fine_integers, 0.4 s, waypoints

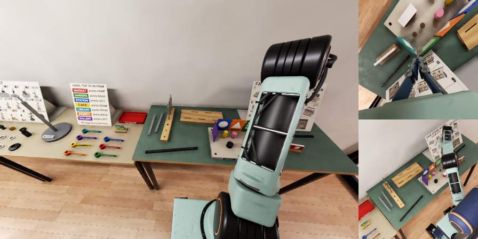R 505 -319 163, 0 0 -100, 50 86 0, 3. Base. Camera 0 140 618, 70 4 -72, 6 -100 0
50481,-31937,16259,-8174,-30302,39,332,0,0,0

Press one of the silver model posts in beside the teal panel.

50505,-32015,16258,-7952,-30343,-60,1843,1,-4,-1
